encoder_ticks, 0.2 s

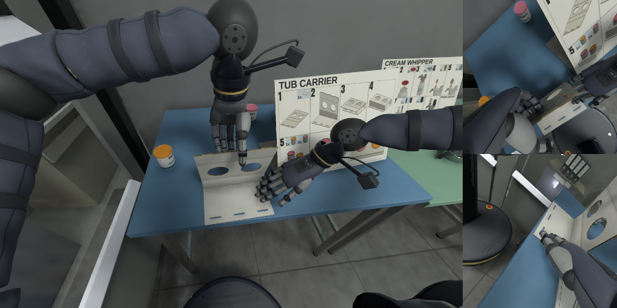R joints -40 123 27 127 128 -42 -58, 369 -216 5, 2 -14 -99, -5 99 -14, 30, tips 55 104 74, 27 144 97, 4 153 102, -18 145 97, -39 122 87. L joints 111 12 -83 97 109 -99 91, 378 -48 176, -56 -3 -83, -82 -5 56, 52, tips 15 -13 124, 21 -80 125, 4 -81 125, -13 -81 121, -27 -83 109. Torso joints 524. Base. Camera 129 -7 438, 70 -7 -71, -9 -100 0
1591,3445,2356,3488,3504,1571,1389,30,55,104,74,27,144,97,4,153,102,-18,145,97,-39,122,87,3309,2181,1106,3153,3292,927,3088,52,15,-13,124,21,-80,125,4,-81,125,-13,-81,121,-27,-83,109,524,0,0,2048

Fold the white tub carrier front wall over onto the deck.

1588,3486,2344,3485,3483,1579,1425,15,55,104,74,27,144,97,2,131,121,-18,145,97,-40,123,84,3290,2183,1106,3214,3298,949,3144,52,15,-13,124,22,-80,125,4,-80,125,-12,-80,121,-27,-82,109,524,0,0,2048
